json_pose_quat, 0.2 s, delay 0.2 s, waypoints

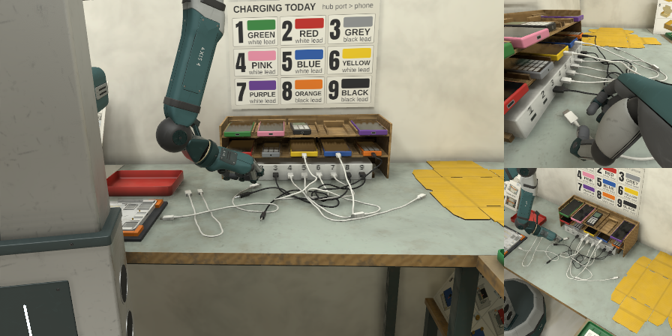R 244 -384 850, 61 -23 -76, -34 -94 0, 11, tips 18 29 107, 18 65 108, 6 44 74. Base. Camera -742 -263 1178, 95 -14 -29, -15 -99 -3
{"arm": {"position": [0.244, -0.384, 0.850], "rotation": [0.063, 0.923, -0.163, 0.343], "gripper": 0.011, "thumb": [0.018, 0.029, 0.107], "index": [0.018, 0.065, 0.108], "middle": [0.006, 0.044, 0.074]}, "base": [0.000, 0.000, 0.000]}

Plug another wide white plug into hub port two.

{"arm": {"position": [0.254, -0.396, 0.845], "rotation": [0.061, 0.923, -0.161, 0.344], "gripper": 0.016, "thumb": [0.017, 0.025, 0.106], "index": [0.017, 0.068, 0.107], "middle": [0.006, 0.044, 0.073]}, "base": [0.000, 0.000, 0.001]}
